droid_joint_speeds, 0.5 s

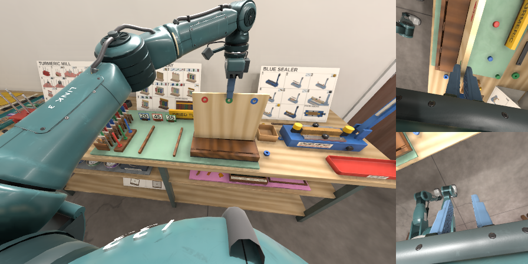R joints 128 70 -94 109 -66 115 -136, 358 -340 332, 0 0 -100, 0 -100 0, 35. L joints 106 2 -90 45 102 -100 143, 571 18 274, 1 -3 -100, 99 14 0, 8. Torso joints 354. Base. Head 14 42. Camera 111 20 489, 72 18 -67, 24 -97 0

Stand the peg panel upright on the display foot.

[0.00, 0.00, 0.00, 0.00, 0.00, 0.00, 0.00, 0.69, -0.03, 0.02, -0.01, 0.05, -0.02, 0.03, 0.02, 1.00, 0.000, 0.000, 0.000, 0.000, 0.00, 0.00]
